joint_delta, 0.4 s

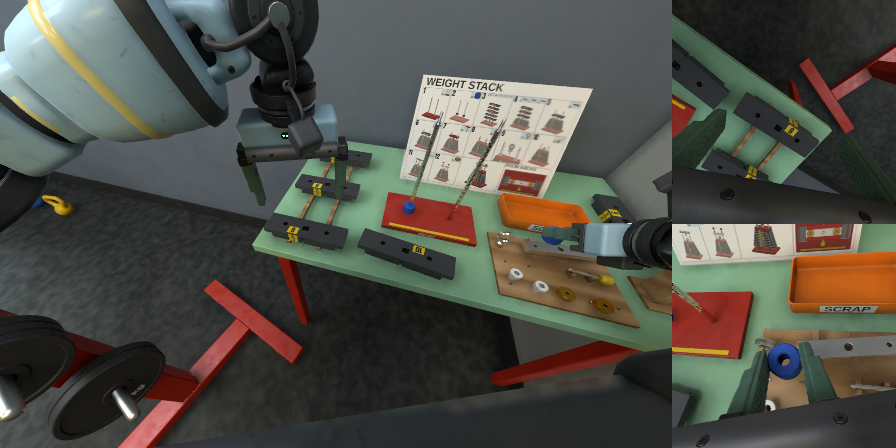R joints 127 107 -101 134 54 -52 -133, 440 -483 125, 70 -10 -71, -14 -99 0, 30. L joints 131 13 -77 90 -81 105 -101, 488 14 237, 0 0 -100, 0 100 0, 110. Torso joints 330. Base. Head -7 49. Camera 216 -9 468, 66 -8 -75, -12 -99 0

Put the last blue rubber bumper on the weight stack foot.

R513452554501539435518470
